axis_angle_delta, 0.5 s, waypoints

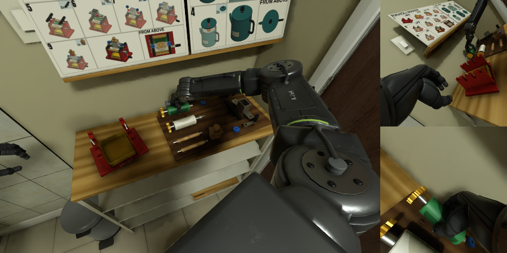R 599 -349 65, 0 0 -100, 97 -24 0, 36, tips 15 15 104, 17 64 106, 3 64 105, -11 64 102, -24 61 92. L 569 183 199, 23 -39 -89, -45 77 -45, 20, tips 12 -23 104, 18 -56 105, 3 -55 105, -10 -56 102, -23 -58 92. Base. Head -38 50. Camera 116 -48 606, 51 -40 -76, -62 -79 0

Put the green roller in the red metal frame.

right position: -1.4 9.1 8.8; rotation: -0.69 0.72 -0.06 0.5; gripper: 2.2; thumb: 0.2 3.9 -1.6; index: 0.0 -2.4 -0.7; middle: 0.1 -1.2 -0.3; ring: 0.1 -0.5 -0.1; little: 0.1 -0.3 0.0
left position: 0.0 0.1 0.0; rotation: -0.76 -0.59 0.26 0.3; gripper: 2.0; thumb: 0.0 0.0 0.0; index: 0.0 0.0 0.0; middle: 0.0 -0.1 0.1; ring: 0.0 -0.1 0.0; little: 0.0 -0.1 0.0
base: 0.0 0.0 0.0
head: 0.1 0.0
